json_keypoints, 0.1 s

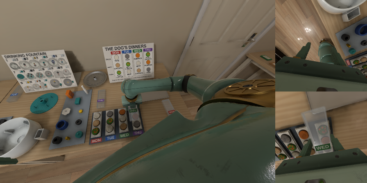R 341 -160 91, -1 0 -100, -39 -92 0, 58. L 349 432 160, 0 0 -100, 40 -91 0, 69. Base. Camera 94 -40 637, 50 -32 -80, -54 -84 0
{"right": {"points": [342.0, -160.1, 211.1, 356.5, -123.7, 91.1, 326.1, -195.9, 91.1]}, "left": {"points": [348.2, 431.8, 280.5, 366.6, 391.3, 160.5, 330.7, 472.5, 160.4]}, "base": [0.0, 0.0, 0.000]}

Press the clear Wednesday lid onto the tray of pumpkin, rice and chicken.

{"right": {"points": [338.2, -109.3, 208.3, 350.7, -77.1, 88.4, 324.3, -140.0, 88.2]}, "left": {"points": [348.1, 432.1, 280.4, 366.6, 391.4, 160.5, 330.7, 472.7, 160.3]}}
